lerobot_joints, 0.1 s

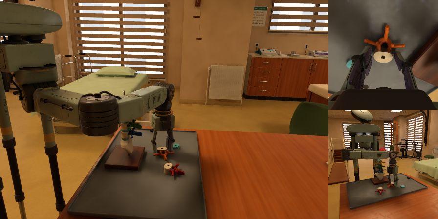R joints 30 93 -91 114 -88 88 -45, 623 207 35, -1 0 -100, -77 -64 0, 54. Torso joints 620. Base. Camera 874 -642 501, -26 91 -32, 96 29 2
{"j1.pos": 29.7, "j2.pos": 92.9, "j3.pos": -91.4, "j4.pos": 114.4, "j5.pos": -87.6, "j6.pos": 87.6, "j7.pos": -45.3, "grip.pos": 45, "t1.pos": 619.6, "forward.pos": 0.0, "left.pos": 0.0, "turn_left.pos": 0.0}

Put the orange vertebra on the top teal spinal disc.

{"j1.pos": 29.8, "j2.pos": 92.4, "j3.pos": -92.1, "j4.pos": 114.5, "j5.pos": -88.5, "j6.pos": 87.0, "j7.pos": -45.3, "grip.pos": 45, "t1.pos": 619.7, "forward.pos": 0.1, "left.pos": 0.0, "turn_left.pos": 0.0}
